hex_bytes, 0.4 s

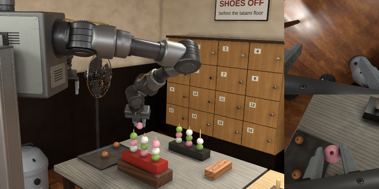R -6 481 1449, 10 80 59, 98 0 -18, 31. L -410 380 1692, 0 100 0, -99 0 15, 110. Camera 658, 0 23 97, 100 -1 0

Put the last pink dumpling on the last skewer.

885CEF8596D0809975CF8800800800800800800000
